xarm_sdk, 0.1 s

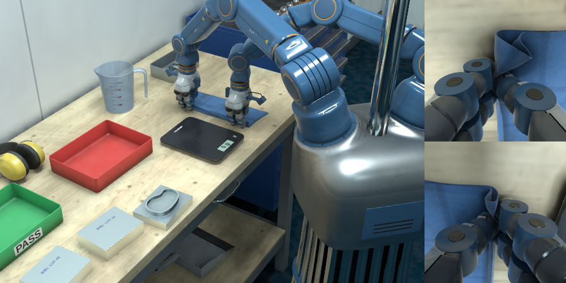R 403 257 27, 0 0 -100, -71 71 0, 0, tips 0 -7 117, 16 9 120, -16 9 120. L 542 398 29, 0 0 -100, 71 -71 0, 0, tips 0 8 117, 16 -9 120, -16 -9 120. Camera -1267 689 1093, 81 -17 -56, -21 -98 -1
right.set_servo_cartesian([402.5, 257.4, 26.7, -179.9, -0.1, -134.9])
right.set_gripper_position(0)
right.move_thumb(0.0, -7.4, 117.2)
right.move_index(16.3, 8.8, 120.0)
right.move_middle(-15.7, 9.4, 120.2)
left.set_servo_cartesian([542.5, 398.2, 29.0, 179.9, 0.1, 44.9])
left.set_gripper_position(0)
left.move_thumb(0.0, 7.5, 117.1)
left.move_index(15.7, -8.8, 120.0)
left.move_middle(-15.7, -8.8, 120.0)

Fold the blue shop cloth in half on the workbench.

right.set_servo_cartesian([402.5, 257.4, 26.6, -179.9, -0.2, -134.9])
right.move_thumb(0.0, -4.4, 114.5)
right.move_index(15.4, 7.8, 119.5)
right.move_middle(-15.4, 8.3, 119.6)
left.set_servo_cartesian([542.6, 398.4, 28.9, 179.9, 0.1, 45.0])
left.move_thumb(0.0, 4.6, 114.9)
left.move_index(15.4, -9.3, 120.0)
left.move_middle(-14.9, -8.9, 120.0)
